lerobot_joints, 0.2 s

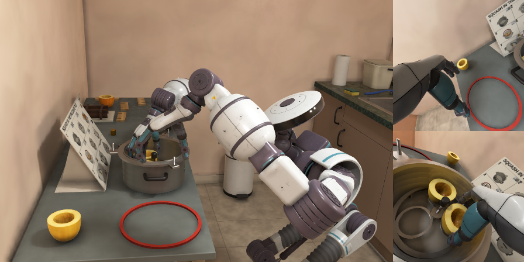R joints 25 107 35 123 99 -60 24, 661 -337 87, 0 0 -100, 94 35 0, 95, tips 23 0 154, 35 115 155, 8 115 155. L joints 151 39 -65 101 84 -99 46, 746 99 280, 0 0 -100, -97 26 0, 108, tips 21 6 153, 34 -122 155, 9 -123 154. Torso joints 156. Base. Camera 1144 1121 762, -41 -84 -34, -90 43 4
{"right_j1.pos": 25.1, "right_j2.pos": 107.0, "right_j3.pos": 35.1, "right_j4.pos": 122.7, "right_j5.pos": 98.6, "right_j6.pos": -60.3, "right_j7.pos": 24.1, "right_grip.pos": 80, "right_thumb_x.pos": 22.5, "right_thumb_y.pos": -0.3, "right_thumb_z.pos": 153.6, "right_index_x.pos": 34.5, "right_index_y.pos": 115.1, "right_index_z.pos": 154.7, "right_middle_x.pos": 8.4, "right_middle_y.pos": 115.4, "right_middle_z.pos": 154.6, "left_j1.pos": 151.3, "left_j2.pos": 39.3, "left_j3.pos": -64.5, "left_j4.pos": 101.2, "left_j5.pos": 83.8, "left_j6.pos": -98.5, "left_j7.pos": 46.3, "left_grip.pos": 91, "left_thumb_x.pos": 21.1, "left_thumb_y.pos": 6.2, "left_thumb_z.pos": 153.4, "left_index_x.pos": 33.6, "left_index_y.pos": -122.3, "left_index_z.pos": 154.6, "left_middle_x.pos": 9.1, "left_middle_y.pos": -122.6, "left_middle_z.pos": 154.3, "t1.pos": 155.6, "forward.pos": 0.0, "left.pos": 0.0, "turn_left.pos": 0.0}

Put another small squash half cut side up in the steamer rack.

{"right_j1.pos": 25.1, "right_j2.pos": 107.0, "right_j3.pos": 35.2, "right_j4.pos": 122.6, "right_j5.pos": 98.7, "right_j6.pos": -60.3, "right_j7.pos": 24.1, "right_grip.pos": 93, "right_thumb_x.pos": 22.0, "right_thumb_y.pos": -6.7, "right_thumb_z.pos": 153.5, "right_index_x.pos": 33.5, "right_index_y.pos": 122.9, "right_index_z.pos": 154.7, "right_middle_x.pos": 8.8, "right_middle_y.pos": 122.8, "right_middle_z.pos": 154.6, "left_j1.pos": 151.3, "left_j2.pos": 39.3, "left_j3.pos": -64.5, "left_j4.pos": 101.2, "left_j5.pos": 83.8, "left_j6.pos": -98.5, "left_j7.pos": 46.3, "left_grip.pos": 91, "left_thumb_x.pos": 21.2, "left_thumb_y.pos": 6.5, "left_thumb_z.pos": 152.6, "left_index_x.pos": 33.7, "left_index_y.pos": -123.1, "left_index_z.pos": 154.5, "left_middle_x.pos": 9.0, "left_middle_y.pos": -122.5, "left_middle_z.pos": 154.3, "t1.pos": 155.6, "forward.pos": 0.1, "left.pos": 0.0, "turn_left.pos": 0.0}
